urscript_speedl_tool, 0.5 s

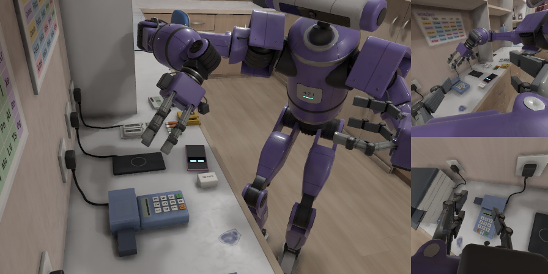R -94 421 654, -44 63 -63, -41 48 77, 66. L 321 326 614, -82 7 56, 56 -3 83, 128. Camera 640, 4 53 85, 100 -7 0

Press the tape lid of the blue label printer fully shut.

halt
